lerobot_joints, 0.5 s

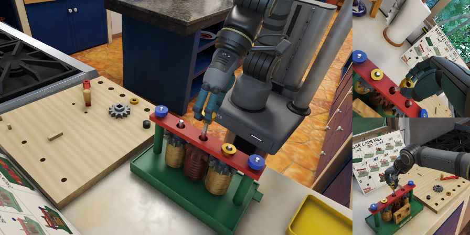R joints -3 2 8 96 -6 45 8, 514 95 211, 0 -1 -100, 99 11 0, 21, tips 13 23 104, 18 56 105, 3 57 105. Torso joints 532. Base. Camera 846 267 471, -63 -48 -61, -67 74 11
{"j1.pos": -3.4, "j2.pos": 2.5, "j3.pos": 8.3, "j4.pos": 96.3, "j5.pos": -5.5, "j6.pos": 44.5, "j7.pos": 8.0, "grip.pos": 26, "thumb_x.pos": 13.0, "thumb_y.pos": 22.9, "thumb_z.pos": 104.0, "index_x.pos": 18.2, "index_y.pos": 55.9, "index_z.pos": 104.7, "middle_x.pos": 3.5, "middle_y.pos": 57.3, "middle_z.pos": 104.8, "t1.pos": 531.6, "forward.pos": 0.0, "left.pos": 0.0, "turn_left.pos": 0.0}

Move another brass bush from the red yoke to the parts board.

{"j1.pos": -3.4, "j2.pos": 2.4, "j3.pos": 8.3, "j4.pos": 93.7, "j5.pos": -5.1, "j6.pos": 47.2, "j7.pos": 7.4, "grip.pos": 8, "thumb_x.pos": 13.0, "thumb_y.pos": 32.0, "thumb_z.pos": 101.7, "index_x.pos": 17.1, "index_y.pos": 50.9, "index_z.pos": 104.0, "middle_x.pos": 4.0, "middle_y.pos": 54.0, "middle_z.pos": 103.6, "t1.pos": 531.6, "forward.pos": 0.2, "left.pos": 0.0, "turn_left.pos": 0.0}
